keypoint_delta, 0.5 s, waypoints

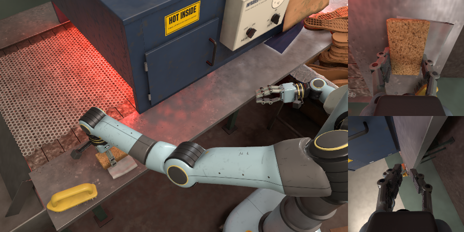R 346 887 744, -97 23 1, 22 93 -29, 20. L -243 909 476, 0 100 -1, 62 -1 -79, 60. Camera 934, 0 81 59, 100 0 0

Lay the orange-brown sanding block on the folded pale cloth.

R500499500500503501500503500 L500506500494500508506500492
